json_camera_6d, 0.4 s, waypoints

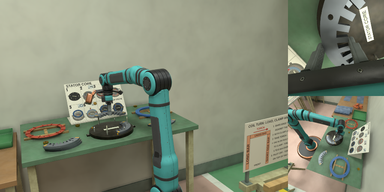R -230 109 1849, 5 97 24, 21 23 -95, 51. Base. Camera 641, -5 -97 -24
{"arm": {"position": [-0.230, 0.109, 1.849], "rotation": [0.976, -0.097, 0.197, 0.214, 0.226, -0.950], "gripper": 0.051}, "base": [0.000, 0.000, 0.000]}

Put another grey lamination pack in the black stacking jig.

{"arm": {"position": [-0.256, 0.108, 1.850], "rotation": [0.913, -0.140, 0.382, 0.404, 0.201, -0.892], "gripper": 0.041}, "base": [0.000, 0.000, 0.000]}
